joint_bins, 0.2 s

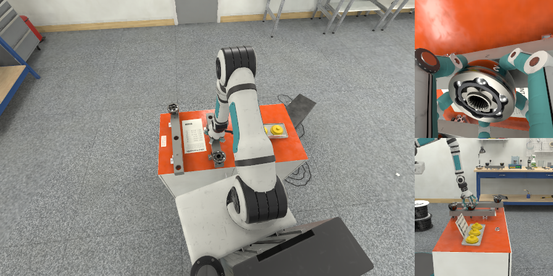R joints 11 58 113 -1 -10 -107, 553 -95 118, 32 -6 -95, -11 99 -10, 77, tips 0 -46 146, 43 -14 147, 26 37 147, -27 39 147, -48 -16 147. Torso joints 871. Base. Camera 6 162 1062, 49 -18 -85, -35 -94 0

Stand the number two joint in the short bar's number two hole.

128 127 129 128 128 128 124 128 127 128 128 128 128 129 129 128 128 129 127 128 128 128 128 128 128 128
